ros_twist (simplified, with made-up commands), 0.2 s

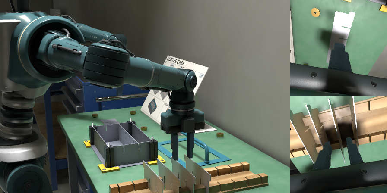R 332 -423 111, 0 0 -100, 99 -16 0, 32. L 424 175 161, 0 0 -100, -99 16 0, 0. Base. Camera -262 -1315 529, 46 86 -23, 88 -48 -3

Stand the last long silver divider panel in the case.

right_twist: {linear: {x: 0.000, y: 0.000, z: 0.000}, angular: {x: 0.00, y: 0.00, z: 0.00}}
right_gripper: {position: 0.032}
left_twist: {linear: {x: -0.004, y: 0.009, z: -0.060}, angular: {x: 0.00, y: 0.00, z: 0.00}}
left_gripper: {position: 0.039}
cmd_vel: {linear: {x: 0.000, y: 0.000}, angular: {z: 0.00}}
